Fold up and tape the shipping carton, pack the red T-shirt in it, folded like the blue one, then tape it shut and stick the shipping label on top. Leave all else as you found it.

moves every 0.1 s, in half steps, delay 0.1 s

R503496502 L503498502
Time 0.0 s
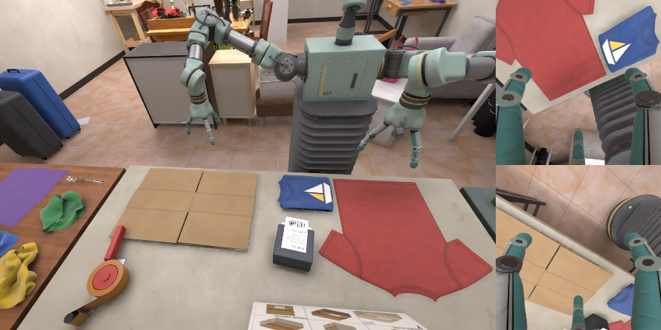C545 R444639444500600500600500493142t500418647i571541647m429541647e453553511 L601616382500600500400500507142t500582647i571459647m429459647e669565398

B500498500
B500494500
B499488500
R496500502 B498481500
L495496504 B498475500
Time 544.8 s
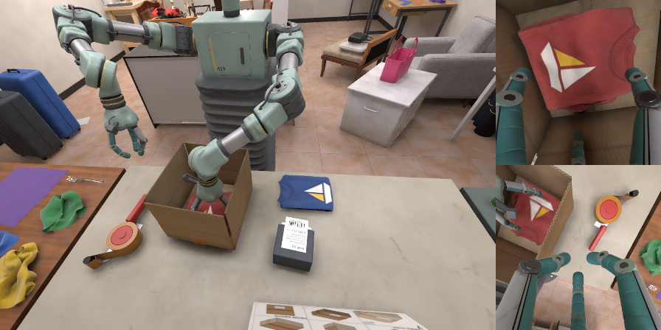C545 R400610385501598481403505524029t500478647i520511647m480511647e360533451 L457664364491600502488497599142t500582647i571459647m429459647e521576392

L505546503500498500500
L505548503
L504548505500496500500
L507546505
L507544505
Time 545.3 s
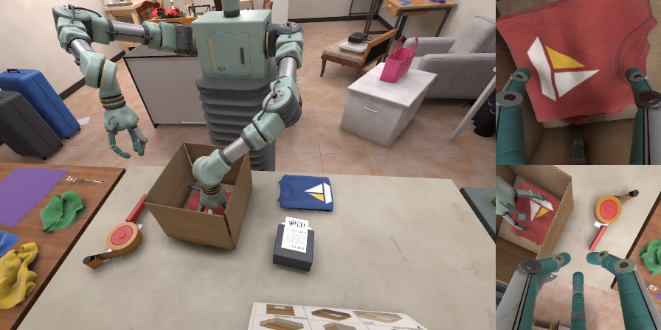C545 R400610385501598481403505524029t500478647i520511647m480511647e360533451 L458675364492600502486497599142t500582647i571459647m429459647e519584393

L505534503498498499500
L503524502
hold
L503504502
hold
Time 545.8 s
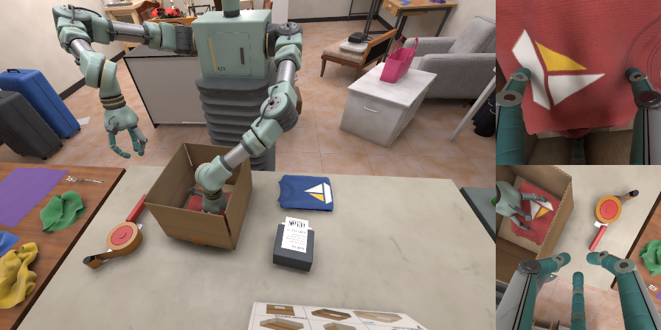C545 R400610385501598481403505524029t500478647i520511647m480511647e360533451 L458680364492600502486497599142t500582647i571459647m429459647e517587395

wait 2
Lm500500499
Lm507504502
Lm518510506
Lm518510505
Lm518510504
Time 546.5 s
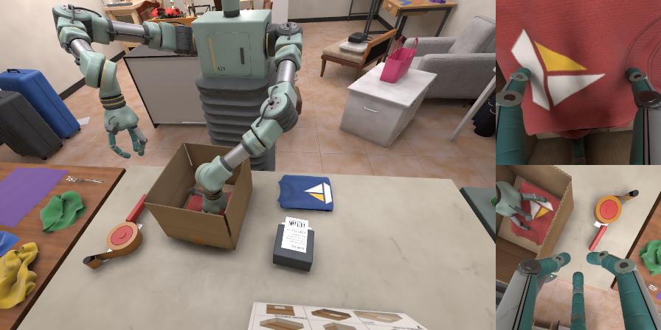C545 R400610385501598481403505524029t500478647i520511647m480511647e360533451 L458680364492600501485497599142t500582647i571459647m437464650e517587395

Lm518511503
Lm518511502
Lm518511501
Lm518510500
Lm518510499
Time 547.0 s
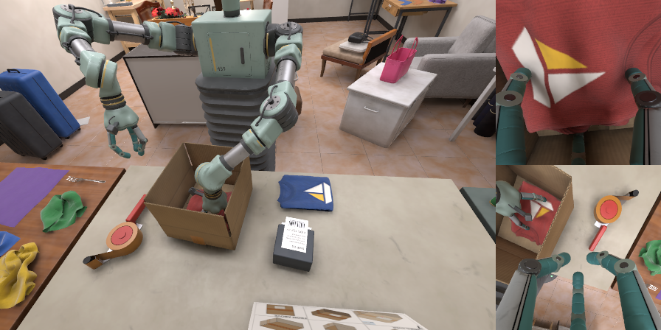C545 R400610385501598481403505524029t500478647i520511647m480511647e360533451 L458680364493600501485498599128t500582647i571459647m455474653e517587395

Lm518510498
Lm515508498
Lm511505498
Lm508504498
Lm507503498
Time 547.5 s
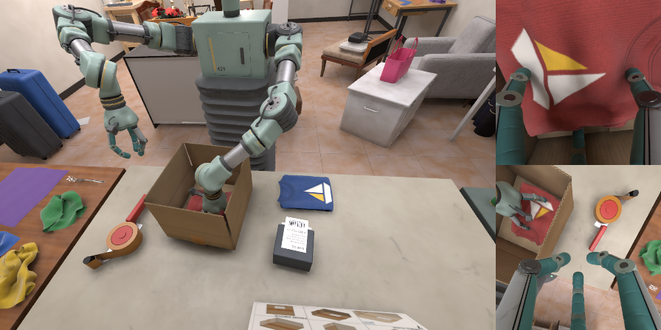C545 R400610385501598481403505524029t500478647i520511647m480511647e360533451 L458681364493600501486498599113t500582647i571459647m475485651e517587395

hold
hold
hold
L503494502
hold
L503492502
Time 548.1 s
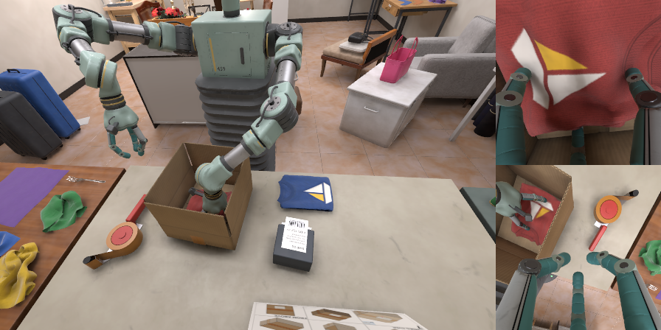C545 R400610385501598481403505524029t500478647i520511647m480511647e360533451 L458680364492600502486497599109t500582647i571459647m481487649e517587395

L503492502
L503492502
hold
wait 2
Lm492497498
Lm485492502
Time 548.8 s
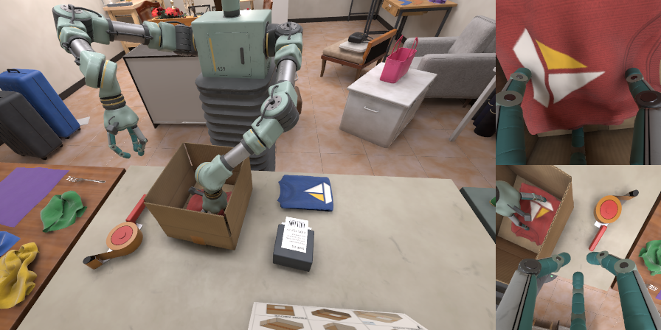C545 R400610385501598481403505524029t500478647i520511647m480511647e360533451 L458680364492600502486497599109t500582647i571459647m481488649e518587394

Lm482491503
Lm483490502
Lm484491500
Lm485492499
Lm486492498
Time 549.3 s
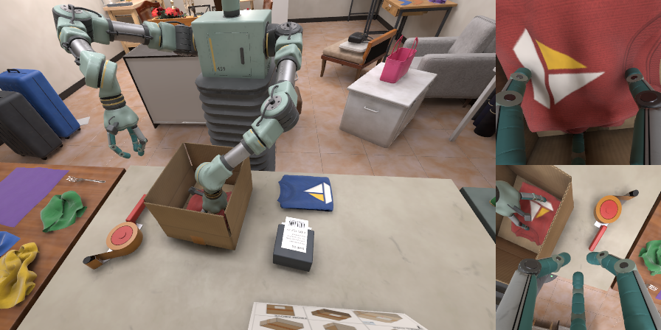C545 R400610385501598481403505524029t500478647i520511647m480511647e360533451 L458680364492600501486497599127t500582647i571459647m457475651e518587394

Lm487493497
Lm488493497
Lm492495497
hold
hold
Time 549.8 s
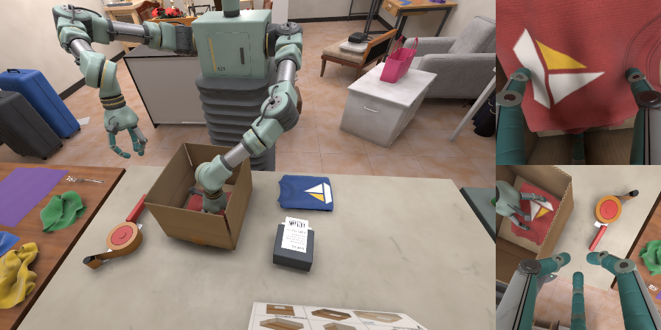C545 R400610385501598481403505524029t500478647i520511647m480511647e360533451 L458680364492600501486497599139t500582647i571459647m440466648e518587394

L503492502
L503484502
L503470502
L503456502
L503442502
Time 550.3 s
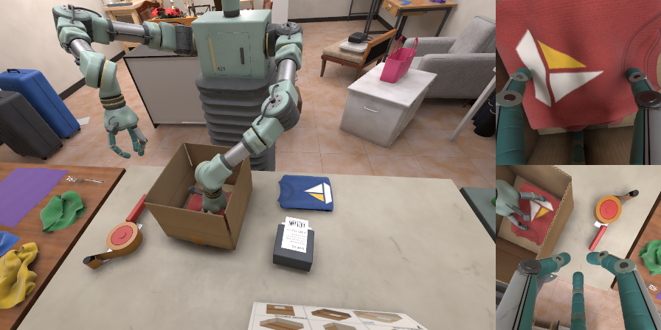C545 R400610385501598481403505524029t500478647i520511647m480511647e360533451 L458678364492600501486497599141t500582647i571459647m439464646e518585394

L503430502
L503422502500494500500
L503418502501490498500
L504416505502486497500
L501414506501484496500
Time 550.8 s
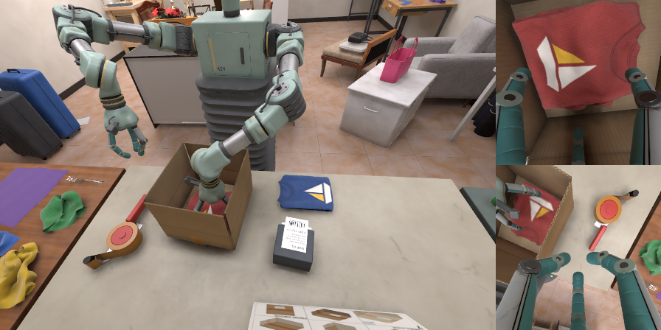C545 R400610385501598481403505524029t500478647i520511647m480511647e360533451 L458662364493600501482498598141t500582647i571459647m439464646e522572391

L499416509499484497500
L498420511499484497500
L499422512499484497500
L499424512501484496500
L499426512501486496500
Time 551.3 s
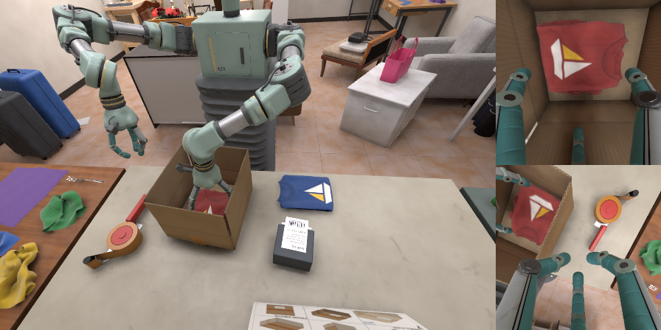C545 R400610385501598481403505524029t500478647i520511647m480511647e360533451 L458647366495600500472498596141t500582647i571459647m439464646e523563391

L498430513502486497500
L497432515501484498500
L498436518499484497500
L498440518499484497500
L499444519501486496500
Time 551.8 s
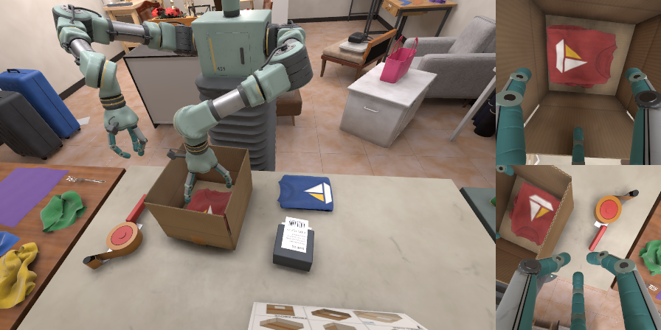C545 R400610385501598481403505524029t500478647i520511647m480511647e360533451 L457632368497600500461499592141t500582647i571459647m439464646e523552392

L499450516501486496500
L499458516499486497500
L497466515501488498500
L500474514501492498500
L500482510501494498500
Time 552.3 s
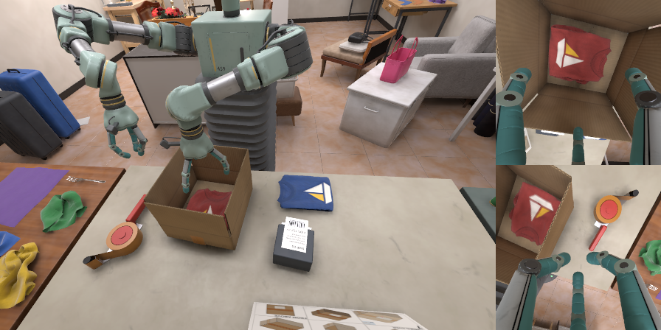C545 R400610385501598481403505524029t500478647i520511647m480511647e360533451 L456622371499600500451500587141t500582647i571459647m439464646e522545393

L503488507
hold
L502496504
hold
hold
R505496503t500506500i495497500m505498500 L503498502499498502500t500491500i492504500m505503500
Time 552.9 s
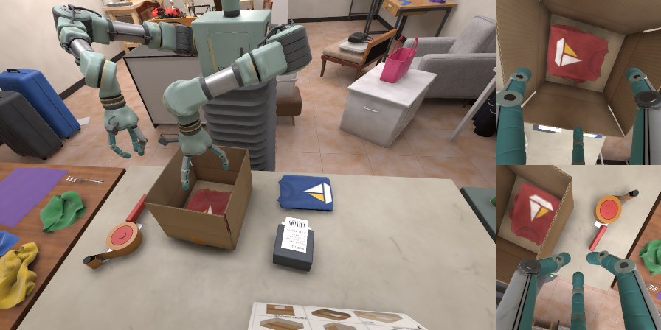C545 R400610385501598481403505524029t500478647i520511647m480511647e360533451 L456620372500600501449500586141t500582647i571459647m439464646e522544394

R508496506 L503498499t500487500i489506500
R513496509t500506500i495497500m505497500 L504498498499494502500t500488499
R520496514500502500500t500506500i495497500m505497500 L503496495500490500500t500491499i492505499m503502500
R525498520t500506500i495497500m505497500 L504496491500486500500t500494500i497502499
R530498523500504500500t500506500i495497500m505497500 L503496488500484500500t500496500i497502500
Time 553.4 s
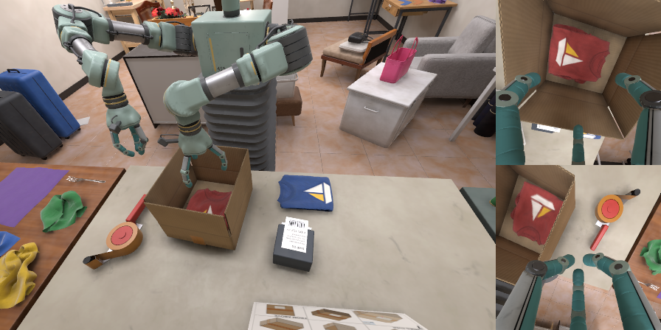C545 R402610386501598481403506525014t500486647i514508647m486508647e361533451 L456620371500600500445500584116t500566646i558466647m444468646e522544393

R537498528501504498500t500506499i494497499m505497499 L503498485499480502500t500501500i497502500
R544496532501504498500t500506499i494497499m505497499 L503498485499476502500t500499500
R550498537503506499500t500505500i495497500m505497500 L504498481499472502500t500499501i494503501m506503501
R555500540503506499500i496497500m504498500 L505498479499468502500t500498500i499500500m500500501
R558502542503506499500t500501499i498498499 L504498476498464503500m499500500
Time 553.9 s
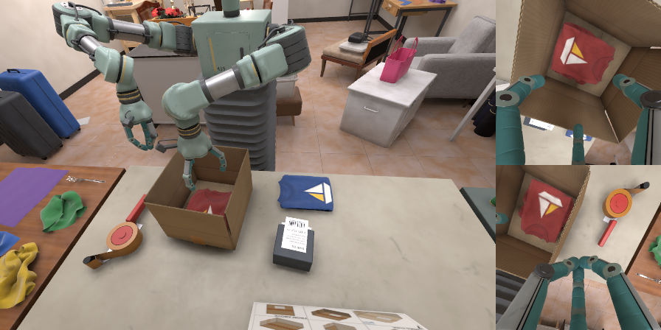C545 R412610393501598482404506529000t500493648i507505648m492505648e362531450 L456620367499600500430499572108t500564647i553469647m448470647e521545393

R563502546501506498500t500509495i489493493m511494493 L504498476498460503500
R567502548502508497500t500519489i478487483m522487484 L504498473498458503500i501500500
R568502549504508498500t500527482i468481472m531482473 L504498473498456503500
R568504546504508498500t500528480i467480469m532481470 L502498475498454503500
R564504544503508499500t500527481 L504500476498454503500
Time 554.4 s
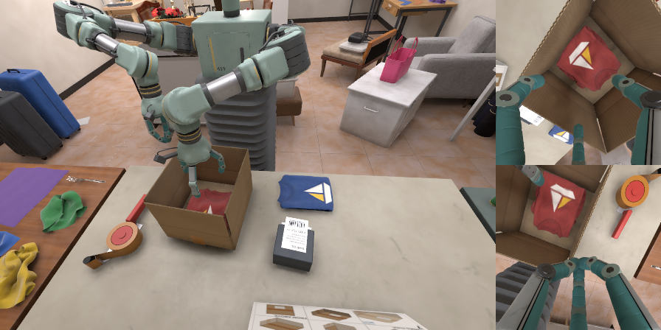C545 R425611403501599484406507534000t500495646i505504647m495504646e367530446 L456620361497600498411499546110t500563647i555468647m445469647e521547393

R562506544503508499500 L503500478499454502500
R558506542502508497500 L503500478499454502500
R555508540502508497500 L502500479499454502500
R552508538502508497500 L502500479498454503500
R548508535504508498500e534502472 L502500482498454503500
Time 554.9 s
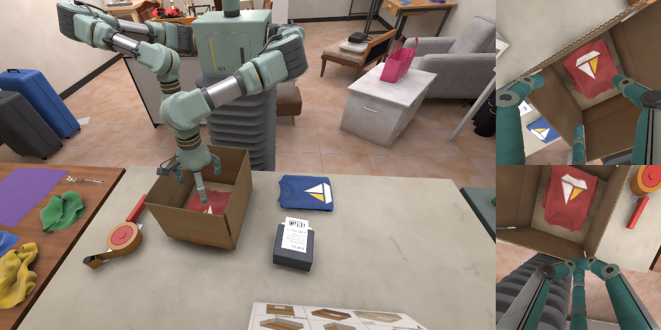C545 R436613411501599485408507539000t500496646i505504647m495504646e372530441 L457621356497600496402498517110t500563647i555468647m445469647e520548393

R545510533504508498500 L504500483498456503500
R543508529501508498500 L503502485498456503500
R541510528501508498500 L503502485498454503500
R538510526501508498500 L502502487498454503500
R532510524504508498500 L502500489499454502500
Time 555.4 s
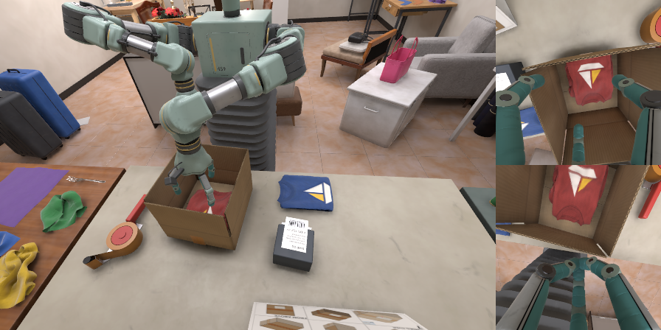C545 R445615417502599487411508545000t500496646i505504647m495504646e379530436 L457622352496600494402495483110t500563647i555468647m445469647e519550393

R529510522504508498500 L503500492499454502500
R525510520504508498500 L502500494499454502500
R522512517501508498500 L502502494498454503500
R520514514501508498500 L502502494498456503500
R515514510501508498500 L502502497498456503500
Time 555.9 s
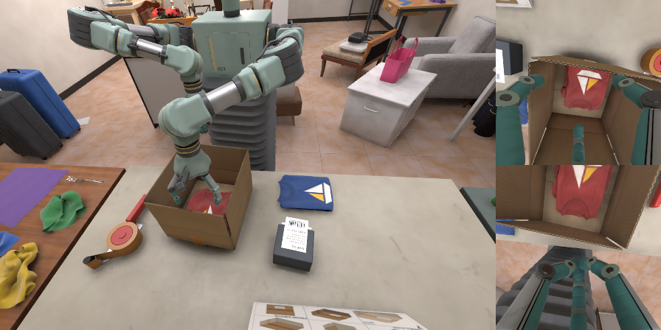C545 R451618421502599489414508551000t500496646i505504647m495504646e385533431 L457622349497600492415493448110t500563647i555468647m445469647e518551393

R512514508504508498500 L503504499498456503500
R507514507 L502504501499462502500
R504516505501506498500 L502506501499470502500
R502518504 L502510501500482500500
R502520501 L502516504
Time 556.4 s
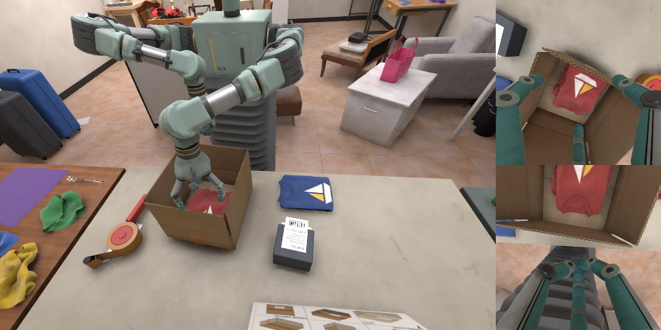C545 R453622422503599490417508555000t500496646i505504647m495504646e386536429 L457624349498599490430491429110t500563647i555468647m445469647e517552393

R502524501 L502520504
R502526501 L501524506
R502526501 L501524506
R501526498 L503524507
R501524498 L503522507
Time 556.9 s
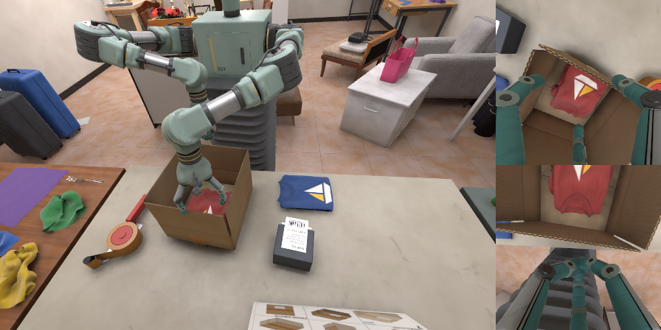C545 R453628422503599490417508555000t500496646i505504647m495504646e387541427 L457629349498600490432492427110t500563647i555468647m445469647e517556392

R501522498 L504522505
R500518500 L504518505
R500516500 L504516505
R498512499 L501512506
R498510499 L501508506
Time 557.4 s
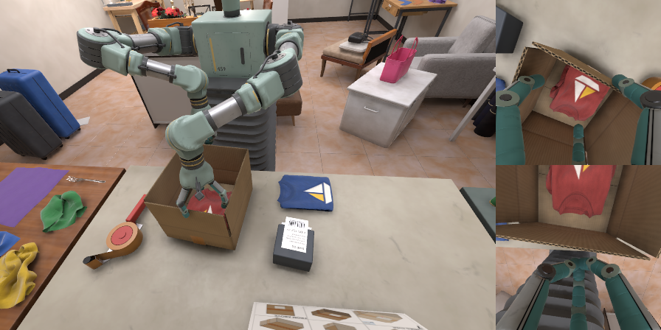C545 R453632421503599490417508555000t500496646i505504647m495504646e387544426 L458634349498600490432492427110t500563647i555468647m445469647e517558392

R500506500 L501504506
L501502506
R502500501
hold
hold
hold
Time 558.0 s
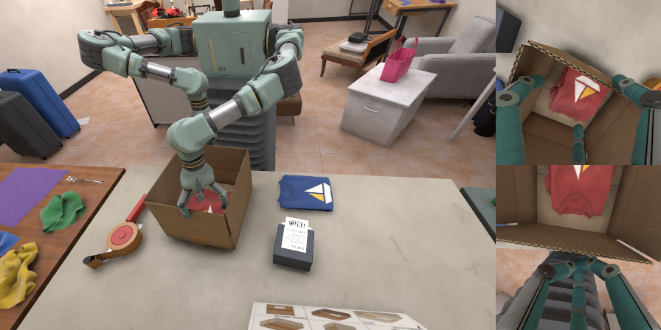C545 R453634420503599490417508555000t500496646i505504647m495504646e387545426 L458635350498600490432492427110t500563646i555468647m445469647e517559392

hold
R501498503
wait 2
R499498502
Lt500501500
R499498497 L502498504
R500500493 L503498507
R498500489498500499500
R496500488 L503496509t500499500
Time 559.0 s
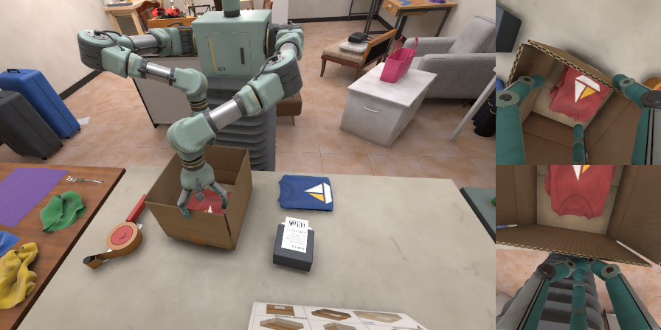C545 R452634419503599490417508555000t500496646i505504647m495504646e386545426 L458635350498600490432492427111t500564646i555468647m445469647e518559392

R495500482496500499500 L503496509
R495502479496500499500 L503496509
R494504477496500499500 L503498509502500501500
R494506474496500499500i468480470 L504498512
R492508473494500498500 L504498515
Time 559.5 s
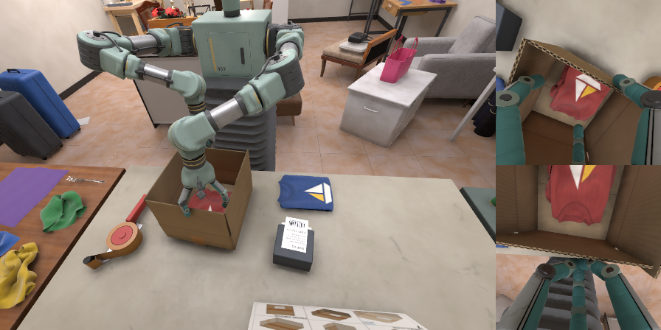C545 R451635414504599487417510555000t500496646i505504647m495504646e385546426 L458635352498600491432492427111t500564646i555468647m445469647e519559392

R494508474494500498500e493506503 L504498515
R494508474494500498500e493506503 L504498515501500498500t500498501
R495510475494500498500e494508501 L505498518
R496510478494500498500 L505500521503500499500
R495512479494500498500 L504500522503500499500t500497500
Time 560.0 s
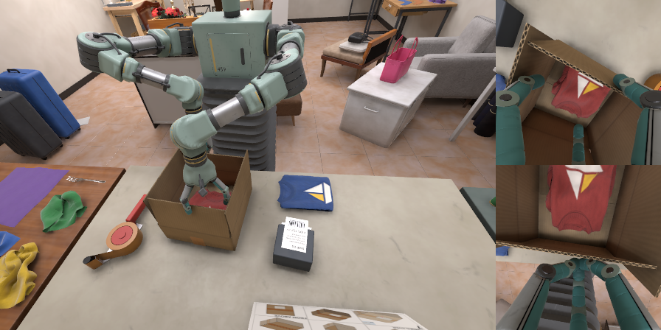C545 R450637409505598483417514555000t500496646i505504647m494504646e384547427 L459635354498600491432493427112t500565647i555468647m445469647e520558392

R496514481 L504502522t500496500
R495516482495498497500 L506502523503502499500
R497516483495498497500 L506504523503502499500t500495500
R496516485494500498500 L504504522
R496516485494500498500 L505504521504500498500t500494500
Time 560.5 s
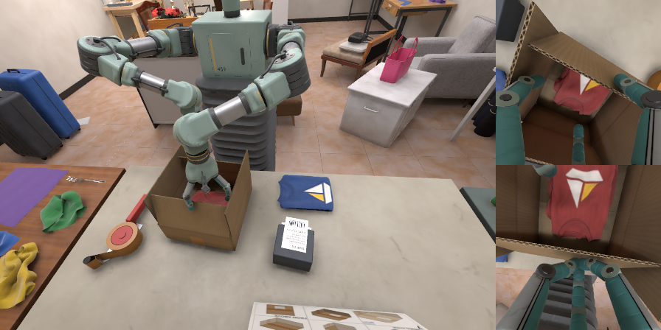C545 R449640405507598480417517554000t500496646i504504646m494504646e383550427 L460636358498600493432494427112t500566646i555468647m445469647e522558391

R496518485494500498500 L505504521
R496520488494500498500 L505504521t500494501
R498520489 L505506521503502499500
R497522491497500498500 L505506518504502501500t500493501
R497520491497500498500 L506508519
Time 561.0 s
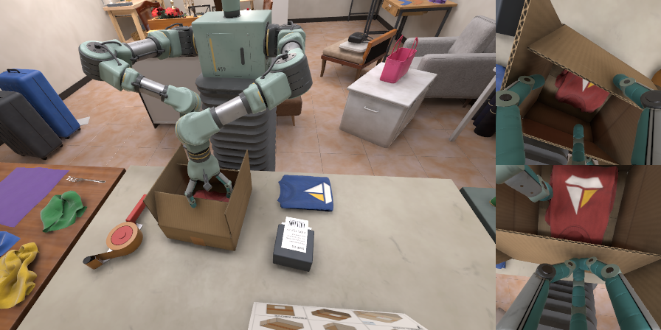C545 R448644401508597476417520553000t500496646i505504646m495504646e382554427 L460637361499600495432495427111t500564647i555468647m445469647e524558391

R497522491497500498500 L506508519504502498500
R498522492496500499500 L505508518504502498500
R499524494496500499500 L505508518504500498500
R499524497 L505510518t500494500
R501522498497500498500 L506510516503500499500
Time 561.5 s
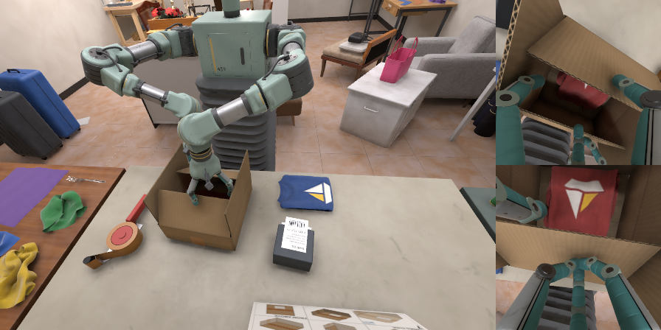C545 R447648399509596473418522552000t500496646i505504646m495504646e381557427 L461638364499600497432497427110t500563647i555468647m445469647e524559391

R500522500 L506510516
R500520500497500501500 L507508514504500498500
R500518500497500501500 L505506513t500495501
R501516503 L507506512
R501514503498500499500 L505506511t500496501
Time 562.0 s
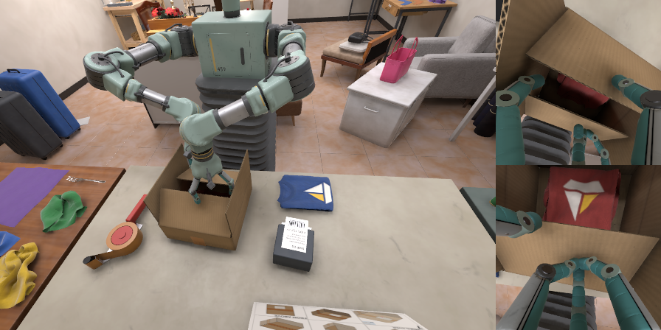C545 R447651398509595471418524552000t500496646i505504646m495504646e381560427 L461640366499600498432498427110t500562646i555468647m445469647e525560391

R501512503 L503506509503502499500
R501510503 L504506508
L503504507
R501506506 Lt500497500
hold
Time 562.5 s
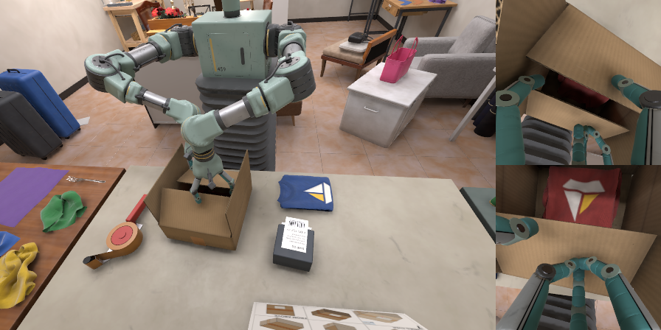C545 R447653398510595470418525551000t500496646i505504646m495504646e381562427 L462641367499600499432498427110t500562647i555468647m445469647e526560391

R501504506
hold
L502502504501500498500t500498501
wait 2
R502504504500500500500 L502502504
R502506504 L503504507t500498500
R501510506498500499500 L503506507
R501514506 L503508509504500498500
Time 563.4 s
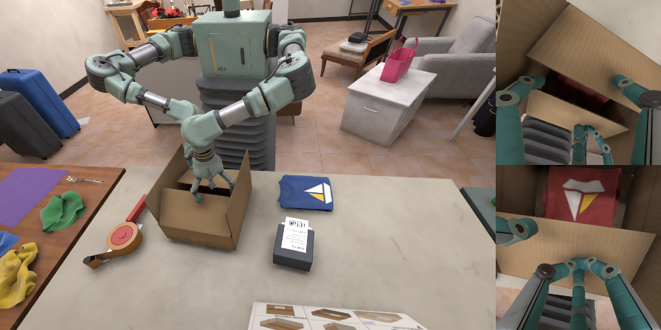C545 R447654398510595469418525551000t500496646i505504646m495504646e381563427 L462641368499600499432498427110t500563647i555468647m445469647e526560391

R503518507498500499500 L504510512
R503520507498500499500 L504512512
R502522508497500498500 L504516515
R503522509496500499500e503522499 L504518515t500499500
R503520509e504516498 L505522518e500524500
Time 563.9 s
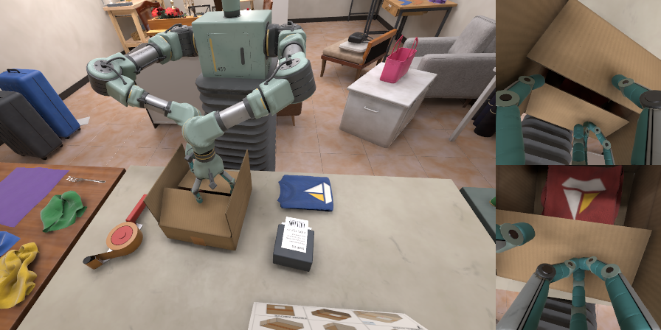C545 R447657398511594467418527551000t500496646i505504646m495504646e380566427 L462643369499600500432499427110t500563647i555468647m445469647e526561391

R503514509 L505522518
R503512507m531481471 L506528519
L506528519
R503504507501500498500 L506530516
L506530516
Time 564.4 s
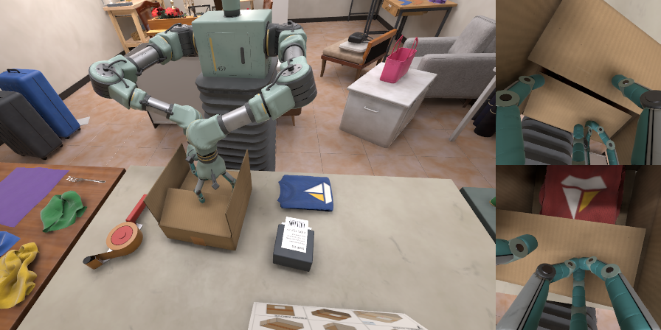C545 R447659398510593466418528550000t500496646i505504647m495504646e381568427 L463648373499600500432500427110t500563646i555468647m445469647e527566391

L505532513t500500501
L505532513
L505532511
L504532508
L503530507
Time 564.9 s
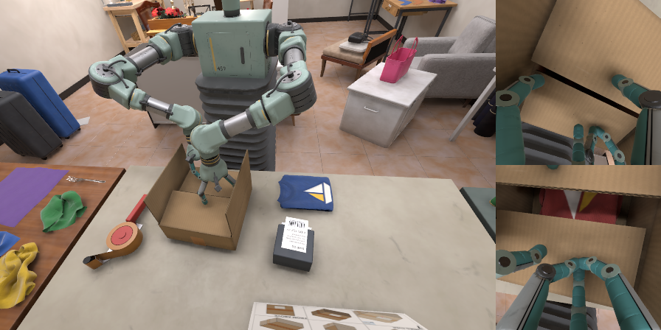C545 R447659398511593466418528550000t500496646i505504647m495504646e380568427 L463653375500600500432500427110t500563647i555468647m445469647e527569391

L504528505t500501500
L503524502t500501499
L503520502
L502514501
L502510501
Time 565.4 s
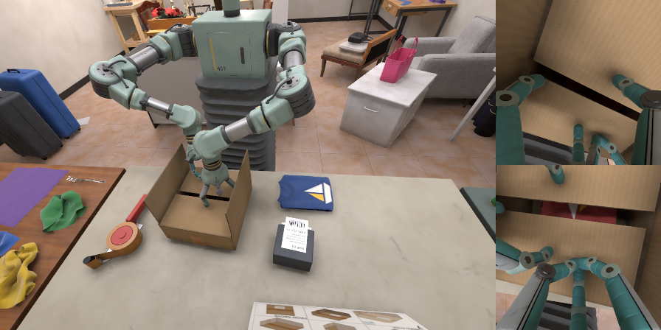C545 R447659398511593466418528550000t500496646i505504647m495504646e380568427 L463659376500600500432500427111t500563646i555468647m445469647e527573391

hold
hold
hold
R501496506
R502490508
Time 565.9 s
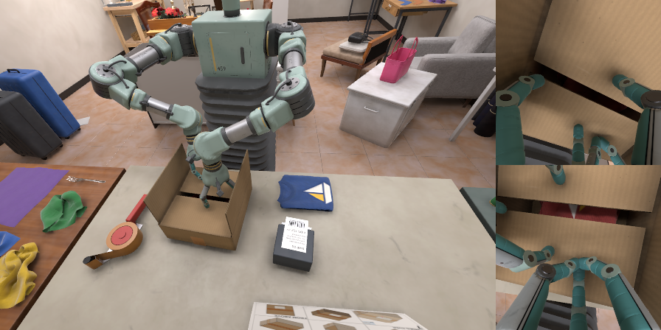C545 R447659399511593466418528550000t500496646i505504647m495504646e380568427 L463660376499600500432500427111t500563646i555468647m445468646e527573391

R500480510 Lt500500501
R499470512
R500460514
R499452519
R496444519
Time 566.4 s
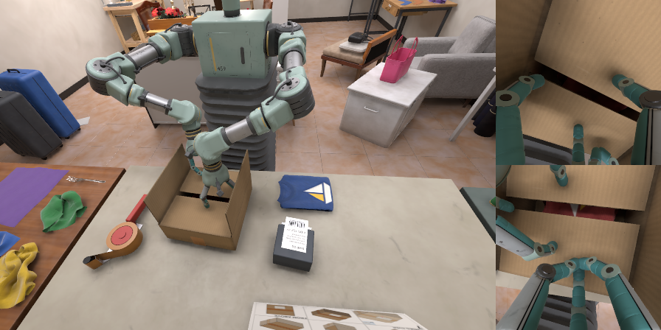C545 R447653401511593466418528550000t500496646i505504647m495504646e379564428 L463660376499600501432500427110t500563647i555468647m445468646e527573391

R496436517 L503506502
R492428512499498497500e480444518
R488422504499494494500e469440527 Lm500500501
R485416497501492491500e460440538 L502506501
R483414493502490489500e456444543 L502506501
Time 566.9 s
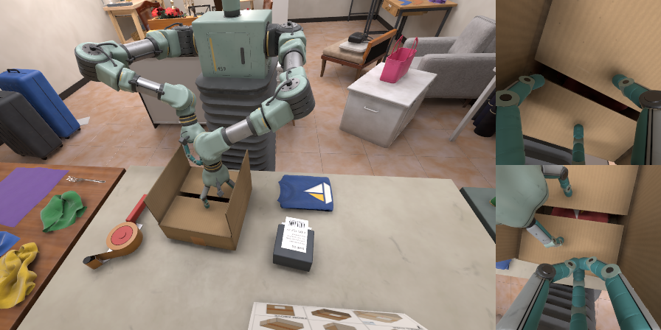C545 R445640403514593466418530549000t500496646i505504647m495504646e376555431 L464660376499600501432500427111t500564647i555468647m445469647e527574391

R480420491501490488500e457452546
R476430489500490490500 Lt500500499
R475448488500490490500
R473464486501490488500
R469480486502488487500
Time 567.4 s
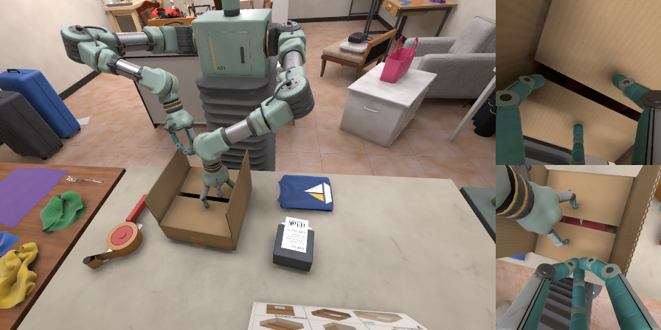C545 R441626400523592468417536543000t500496646i505504647m495504646e366545440 L463660376499600501432500427110t500563646i555468647m445468647e527574391

R464488482500486486500 Lm499500500
R459492479501484484500
R455494477501486484500 Lt500500501
R452496475501486484500
R451496472500486486500
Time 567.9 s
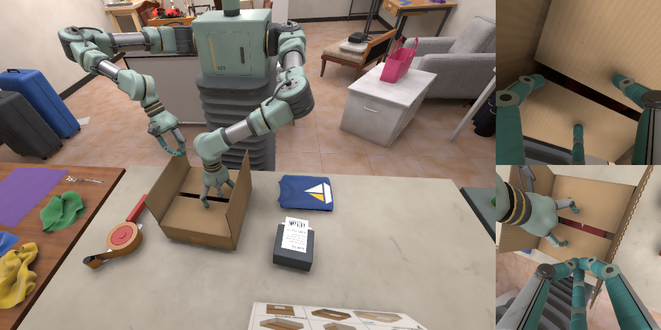C545 R431623395538589473418546534000t500496646i505504647m495504646e355548451 L463660376499600501432500427110t500563647i555468647m445468647e527574391

R451496469500484486500 Lm499500499
R450496466500484486500
R452498465501484484500
R451498462501486484500
R454500457500486486500
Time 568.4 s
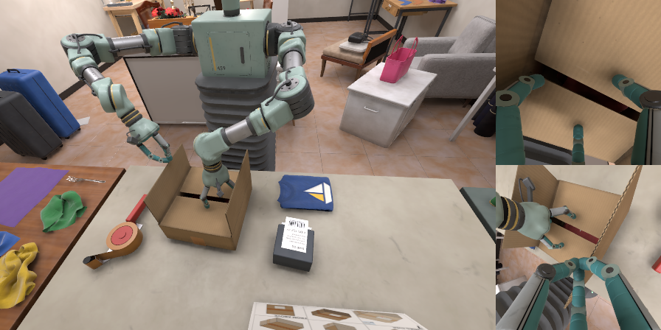C545 R420623388550584479420554526000t500496646i505504647m495504646e351555455 L463660376500600501432500427111t500563647i555468647m445468646e527574391

R455502452499488487500 Lt500501500m499500501
R457506449499488487500
R458512447499488487500
R465516455500490490500
R474520463498492492500
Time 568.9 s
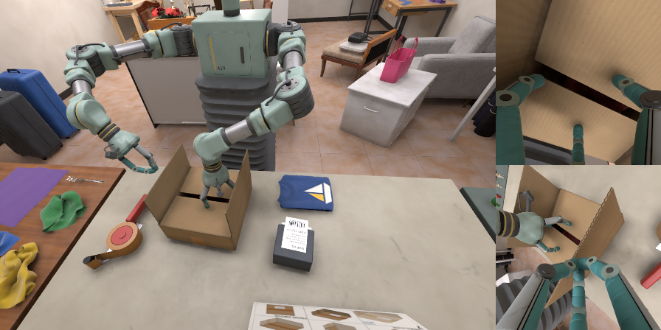C545 R411625377560578484424562519000t500496646i505504647m495504646e353563451 L463660376500600501432500427110t500563647i555468647m445468647e527574391

R487522477499494494500
R499528487
R506530495
R511530498
R510524500500500500500
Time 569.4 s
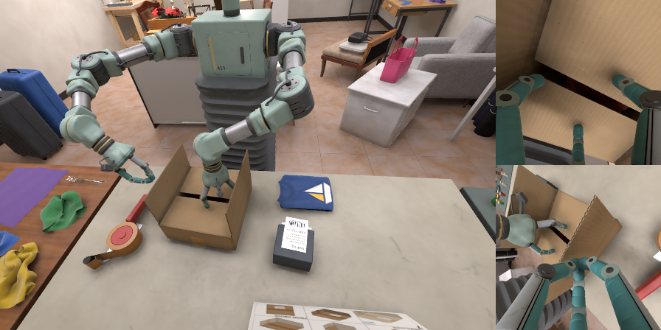C545 R410631374562577485425564517000t500496646i505504647m495504646e356568448 L463660376500600501432500427111t500563647i555468647m445468647e527574391

R509518501
Lt500501499
hold
hold
Lt500501500m499501500
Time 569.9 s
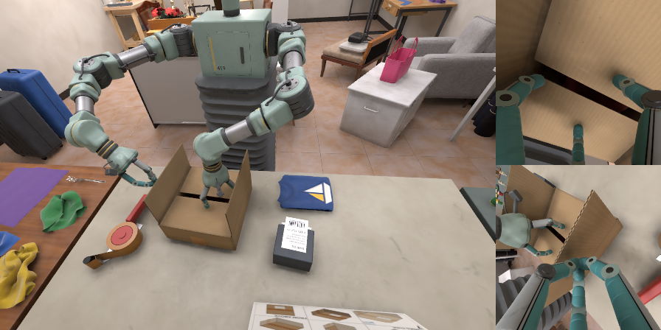C545 R411634373563577486425564517000t500496646i505504647m495504646e356569447 L463660376500600501432500427111t500564646i555468647m445468647e527574391

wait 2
R504498501
R507498500 Lt500500501
R513498499
R517498500
R523498499
R527500496
